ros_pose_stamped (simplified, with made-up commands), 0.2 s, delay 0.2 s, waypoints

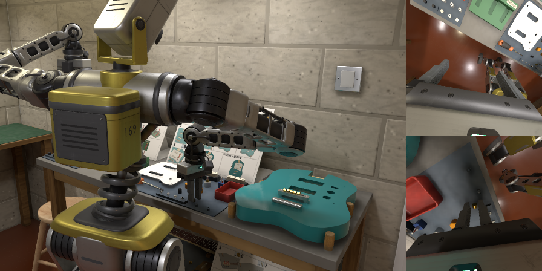R 277 -97 20, 0 0 -100, -90 44 0, 19. L 305 371 322, 0 0 -100, 0 -100 0, 110. Base. Camera -687 -487 503, 90 34 -26, 36 -93 1
right_pose: {position: {x: 0.2768, y: -0.0967, z: 0.0202}, orientation: {x: 0.528, y: -0.849, z: 0.001, w: 0.000}}
right_gripper: {position: 0.0190}
left_pose: {position: {x: 0.3047, y: 0.3705, z: 0.3220}, orientation: {x: 1.000, y: 0.000, z: 0.000, w: 0.000}}
left_gripper: {position: 0.1100}
base: {forward: 0.0000, left: 0.0000, turn_left: 0.000}

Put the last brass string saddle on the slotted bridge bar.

right_pose: {position: {x: 0.2764, y: -0.0964, z: 0.0165}, orientation: {x: 0.530, y: -0.848, z: -0.001, w: 0.003}}
right_gripper: {position: 0.0000}
left_pose: {position: {x: 0.3046, y: 0.3704, z: 0.3216}, orientation: {x: 1.000, y: 0.000, z: 0.000, w: 0.000}}
